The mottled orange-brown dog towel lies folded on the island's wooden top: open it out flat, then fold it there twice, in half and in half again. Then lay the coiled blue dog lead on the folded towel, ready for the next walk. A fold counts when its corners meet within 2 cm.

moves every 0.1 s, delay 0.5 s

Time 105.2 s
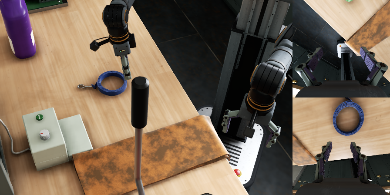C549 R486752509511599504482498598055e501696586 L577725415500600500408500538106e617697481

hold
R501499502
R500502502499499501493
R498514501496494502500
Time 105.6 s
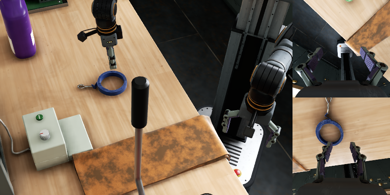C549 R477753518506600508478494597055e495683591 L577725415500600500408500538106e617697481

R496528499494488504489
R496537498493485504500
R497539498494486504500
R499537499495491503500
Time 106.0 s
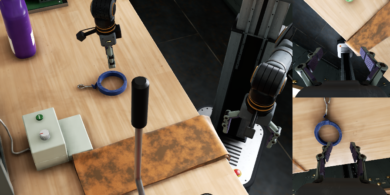C549 R477753518506600508478493597055e495683591 L577726415500600500408500538106e617697481

R501532499497495502500
R502522500
R502512500
hold
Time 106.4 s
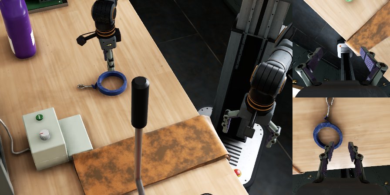C549 R475761518502600503468498595044e499689592 L577726415500600500408500538106e617697481

R501500501500500501486
hold
R501498501
hold
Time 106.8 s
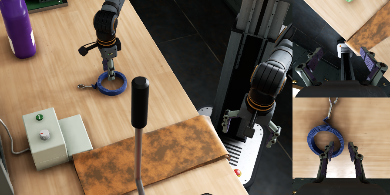C549 R475771517501600500462500592044e504697592 L577726415500600500408500538106e617697481

hold
hold
R501498501500500500485
R501499501
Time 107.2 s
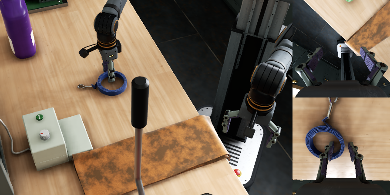C549 R475772517500600500462500592038e504697592 L577726415500600500408500538106e617697481

hold
hold
R501499501500500500491
R501500501500500500491
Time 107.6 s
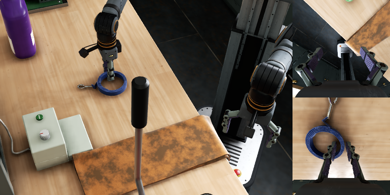C549 R475772517500600500462500592025e504697592 L577726415500600500408500538106e617697481

R501500501500500500491
hold
hold
hold
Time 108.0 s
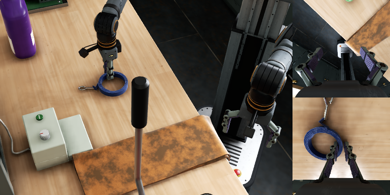C549 R475772517500600500462500592017e504697591 L577726415500600500408500538106e617697481

R501499501
R502493501
R502486501
R502479500
R501476501
R502481501
hold
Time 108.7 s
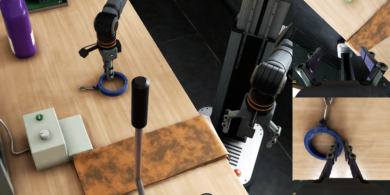C549 R475771517500600500462500592017e504697592 L577726415500600500408500538106e617697481

hold
hold
hold
hold
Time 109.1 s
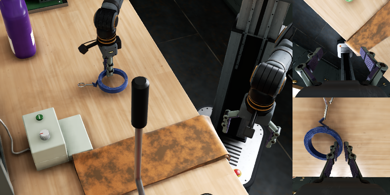C549 R475766517500600500462500592017e500691593 L577725415500600500408500538106e617697481

hold
R501497501
hold
R502497501499500500500
R502498501
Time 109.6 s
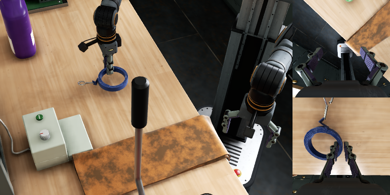C549 R475765517500600501462500592017e500690593 L577726415500600500408500538106e617697481

hold
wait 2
R495496500500507500500
R488495498500515500500
R482493496500521500500
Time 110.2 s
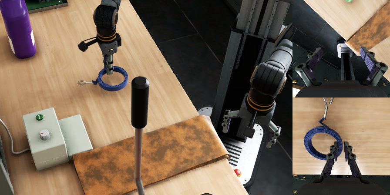C549 R475764517500600500462500592017e499689593 L577726415500600500408500538106e617697481

R479493496500523500500
R478493495500524501500
R477493496500524501500
R477494495500525501500
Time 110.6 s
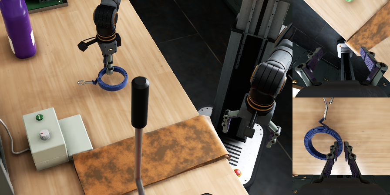C549 R473764517500600500470500595017e499689593 L577725415500600500408500538106e617697481

R477495495500525501500
R477496495500525501500
R478498496500524500500
R478498496500524501500
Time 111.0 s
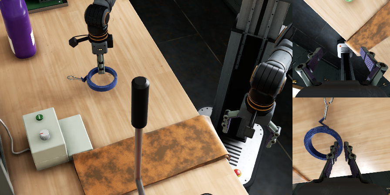C549 R467762515501600500491500600017e499692589 L577726415500600500408500538106e617697481

R478499496499524501500
R477499495499524501500
R477499495499524501500
R477499495500525501500
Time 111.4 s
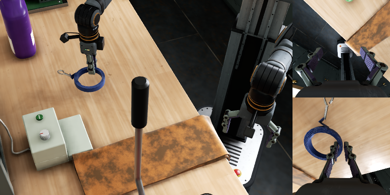C549 R459761513501600500518499598017e500695584 L577726415500600500408500538106e617697481

R477499495500525501500
R478500495500525501500
R478500495500524501500
R475503495500524501500
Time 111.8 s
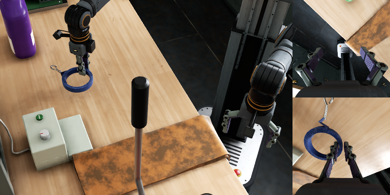C549 R452762512501600500542500591017e500697578 L577726415500600500408500538106e617697481

R472506494500524501500
R472512494500522501500
R476516494500518501500
R484520496500512501500
